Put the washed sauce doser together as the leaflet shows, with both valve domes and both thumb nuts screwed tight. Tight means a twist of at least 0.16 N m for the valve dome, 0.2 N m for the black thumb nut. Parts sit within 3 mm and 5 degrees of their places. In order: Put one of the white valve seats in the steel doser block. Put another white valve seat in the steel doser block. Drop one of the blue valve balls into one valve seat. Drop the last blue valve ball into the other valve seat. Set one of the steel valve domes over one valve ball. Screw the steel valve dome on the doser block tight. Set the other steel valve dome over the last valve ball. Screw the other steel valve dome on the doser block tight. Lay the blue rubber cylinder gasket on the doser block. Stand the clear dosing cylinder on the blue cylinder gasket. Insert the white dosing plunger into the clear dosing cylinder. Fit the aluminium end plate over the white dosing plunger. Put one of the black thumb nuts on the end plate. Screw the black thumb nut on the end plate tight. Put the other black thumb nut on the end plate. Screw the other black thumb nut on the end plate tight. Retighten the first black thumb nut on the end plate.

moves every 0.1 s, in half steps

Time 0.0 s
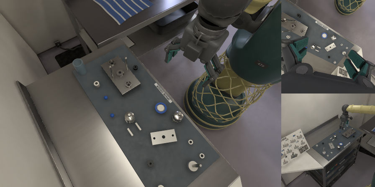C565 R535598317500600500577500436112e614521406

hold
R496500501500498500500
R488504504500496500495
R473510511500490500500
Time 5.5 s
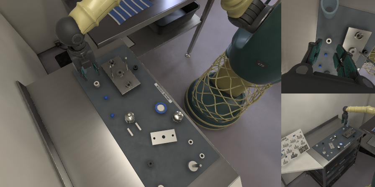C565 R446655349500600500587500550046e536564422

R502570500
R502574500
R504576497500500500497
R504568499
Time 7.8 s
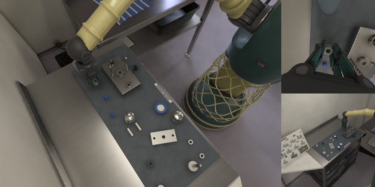C565 R446671349500600500587500550022e532570420

R501438508e512480520
R504444524
R507454541
R511472553
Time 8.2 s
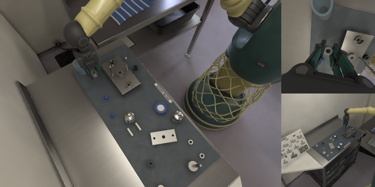C565 R447660355500600500587500550022e535565426

R512484561
R520494559
R530498556
R541500550
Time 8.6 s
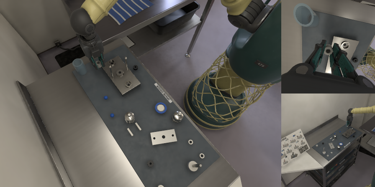C565 R452660368500600500587500550022e538560438

R548500547
R551504540
R549512536
R537522526
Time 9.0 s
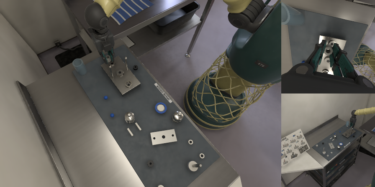C565 R462662376500600500586500550022e544554447

R523530514
R511526506
R505518503
R500508500
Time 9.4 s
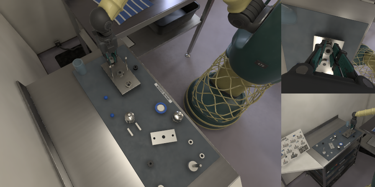C565 R464667378500600500587499550022e544554449

hold
hold
R502498500
hold
hold
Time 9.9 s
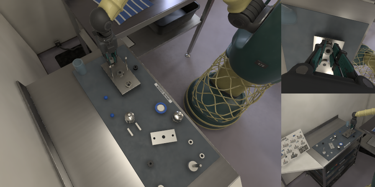C565 R464667378500600500587500550022e544554449

hold
R500500500
R500502500
R500502502
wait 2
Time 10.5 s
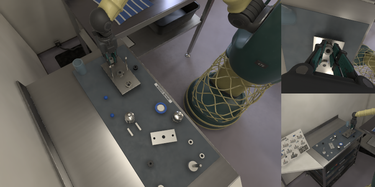C565 R464668378500600500587500550022e544555449

hold
R502500500
R502502500
R502504500
R502504500
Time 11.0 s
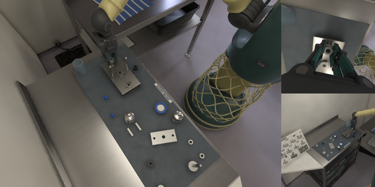C565 R464668378500600500587500550022e544555449

R502504500
R502504500
hold
R500502502
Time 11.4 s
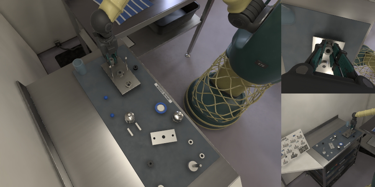C565 R464669378500600500587500550022e543555449

hold
hold
R500504500
R500506500
R500506500
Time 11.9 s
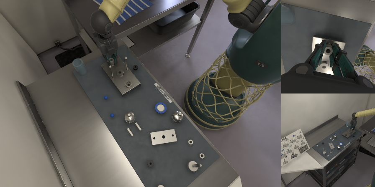C565 R464670378500600500587500550022e543555449

R500506500
R500506500
R500506500
R500506500
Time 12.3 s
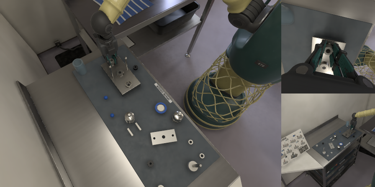C565 R464671378500600500587500550022e543556448

R500508500
R500508500500500500500
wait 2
R500506500
R500502500500500500520
hold
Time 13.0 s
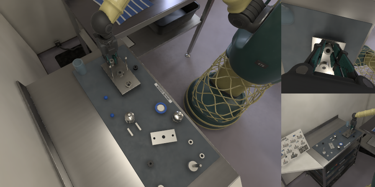C565 R464671378500600500587500550026e543556449

R500500500
hold
hold
hold
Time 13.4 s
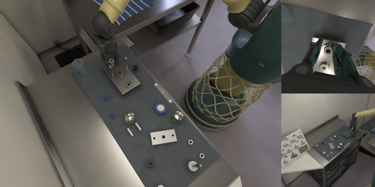C565 R464671378500600500587500550042e543556449

hold
hold
R502488500
R502474500
R502452500e514490512
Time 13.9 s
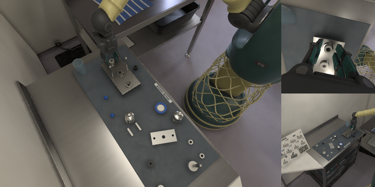C565 R464669378500600500587500550042e544555449

R504432497e519484515
R504414497
R503406495500502500500
R508410476500506500500
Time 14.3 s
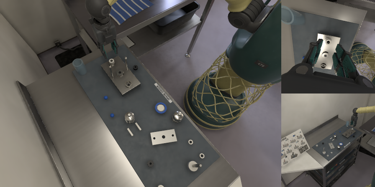C565 R464652378500600500587500550042e549550452

R517424455502510500500
R527452429502514500500
R534474411500516500500
R535492405500518500500
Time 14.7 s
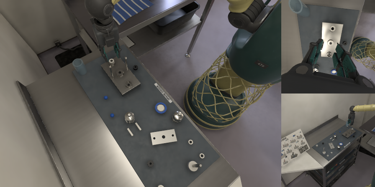C565 R470640362500600500592500540042e554545441

R533498405500518500500
R531498408500520500500
R533496407500520500500
R535496409498518500500
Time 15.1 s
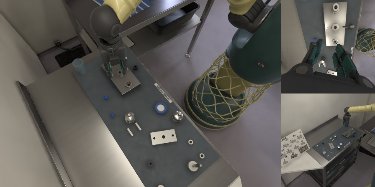C565 R477639342500600501597500526042e557543424

R535496407498518500500
R535496407498518500500
R535496405500520500500
R535496407500518500500
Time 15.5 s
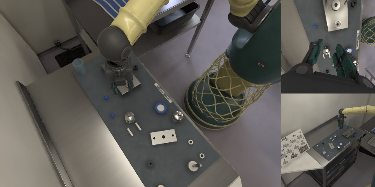C565 R484639321500600501599500512042e561543407

R533498407498518500500
R533500409498518500500
R535504409500516500500
R539510406500516500500
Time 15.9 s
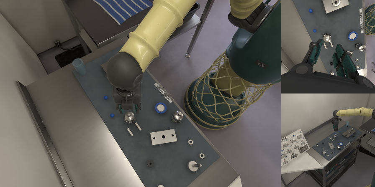C565 R492639301500600501600500499042e565546391

R541514406498514500500
R542516410498512500500
R542516412498512500500
R542518412500514500500
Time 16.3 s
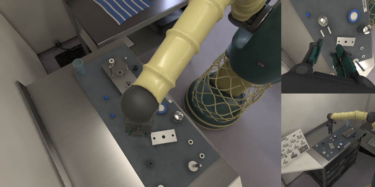C565 R500643282500600500599500489042e570551376

R542518410500514500500
R540518410498512500500
R540518412498512500500
R540518414498512500500
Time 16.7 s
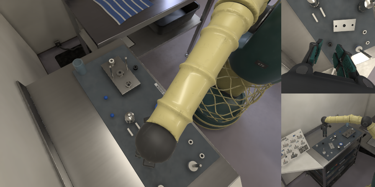C565 R509647263500600500598500479042e574559361

R540518414498512500500
R540520414500512500500
R540522414500514500500
R535536417498512500500
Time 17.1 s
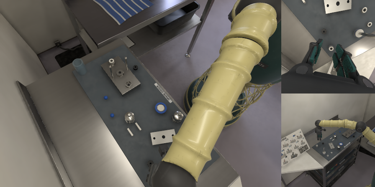C565 R518651244500600501595500470042e578571347

R530552428498510500500
R522574452
R514588475500504500500
R505586493
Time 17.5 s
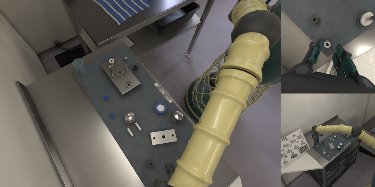C565 R522668235500600501594500466042e579583337

R498574498
R498554500
R500532500
R500514500
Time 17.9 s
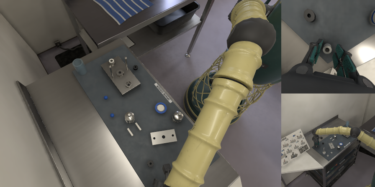C565 R522678235500600501594500466042e578588336

hold
hold
hold
hold
hold
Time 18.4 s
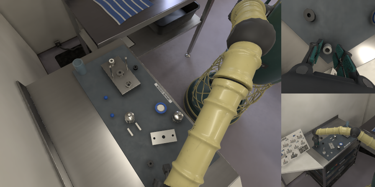C565 R522678234500600500594500466042e578588335

R500500502498500500490
R498500502
R498498502500500500500
hold
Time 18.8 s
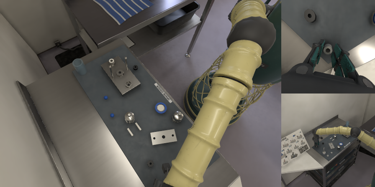C565 R521678235500600500594500466032e578587336

hold
hold
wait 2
R500500500500500500468
hold
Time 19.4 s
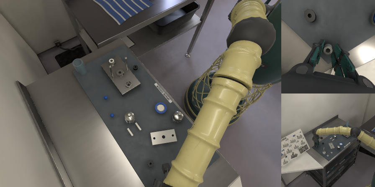C565 R521678235500600500594500466029e578587336

hold
hold
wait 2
R500490500
R500476500
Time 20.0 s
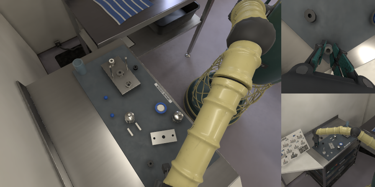C565 R521678235500600500594500466022e578587336

R502454500
R502436502
R500420502
R497412507
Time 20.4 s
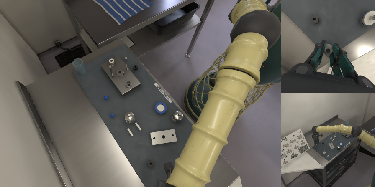C565 R521665235500600500594500466022e579583338

R490418528
R483430554
R478456575
R474480586
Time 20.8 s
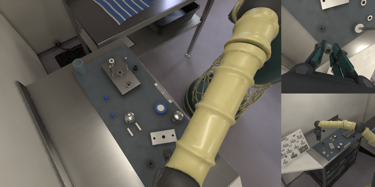C565 R518651245500600499594500466022e579570347

R470496588
R470500588
R474498589
R474498589
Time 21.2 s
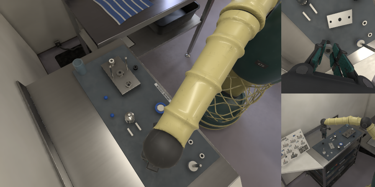C565 R512650264500600499594500466022e577558360

R474498589
R474500589
R474500589
R474502589
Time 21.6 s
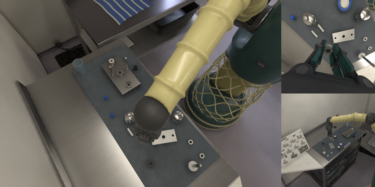C565 R506651284500600499594500466022e575550373

R472500590
R472498588
R472498590
R475498591
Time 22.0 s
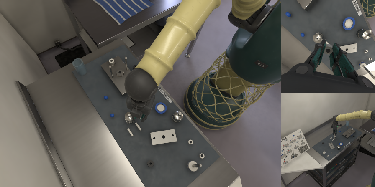C565 R501651301500600499594500466022e572544386

R476496589
R474496589
R474498589
R473500592
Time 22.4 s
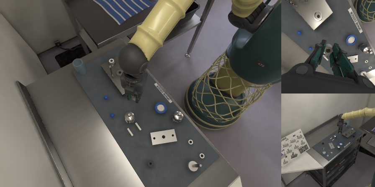C565 R494650323500600499594500466022e570539400

R474502589
R476506585
R477524579
R481544566
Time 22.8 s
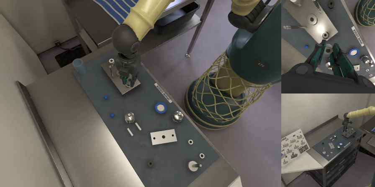C565 R489653341500600499594500466022e568537412

R488562538
R496566513
R500550500
R500530500
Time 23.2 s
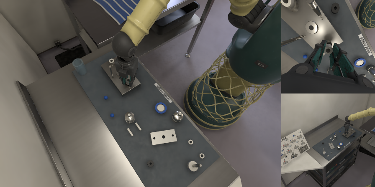C565 R487666346500600500594500466022e563541412

R500512500
hold
hold
R502498500
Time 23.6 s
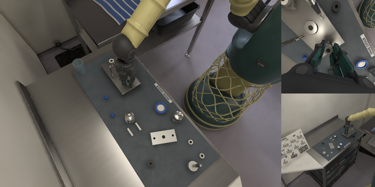C565 R487667346500600500594500466022e562541411

hold
R500500500
hold
R500502500
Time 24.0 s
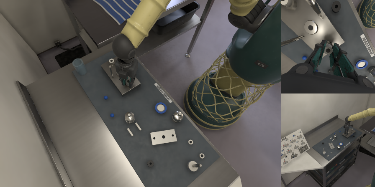C565 R487667346500600500594500466022e562541411

R500504500
R500506500
R500506500
R500504500
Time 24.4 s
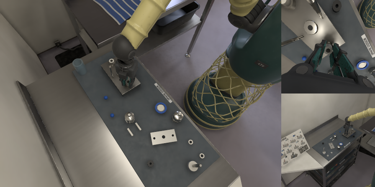C565 R486669346500600500594500466022e561542411

R500504500
R500506500
R500506502
R500506502
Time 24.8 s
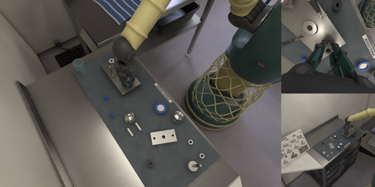C565 R486670347500600500594500466022e561542410

R500504500
hold
hold
R502502500500500500514
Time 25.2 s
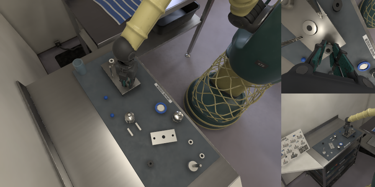C565 R486670347500600500594500466022e561543410

hold
hold
R500498500
hold
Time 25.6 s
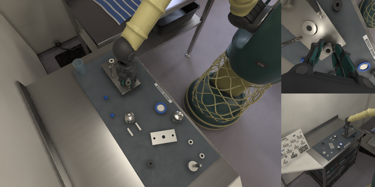C565 R486671347500600500594500466037e561543410

hold
hold
R500492500
R500484500
R502468498
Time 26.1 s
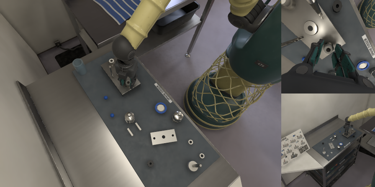C565 R486668347500600500594500466037e561542411

R499456496500498500500
R482452489500488500500
R462462480500480500500
R447480472500474500500
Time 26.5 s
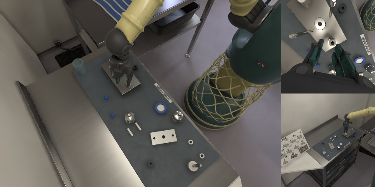C565 R481659344500600500597500476037e561542413

R442494469500470500500
R442498469500468500500
R444500469500468500500
R444504467500468502500
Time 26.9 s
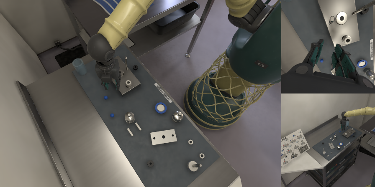C565 R468659337501600500600499499037e551551411

R445510465500468502500
R455526471500474500500
R466546479498482500500
R482558491498490502500
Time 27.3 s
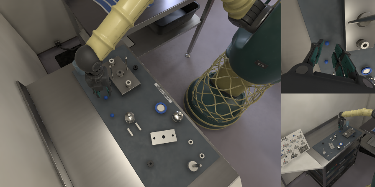C565 R459666332501600500599499516037e542561406

R496562499
R502558500
R502550500
R502536500
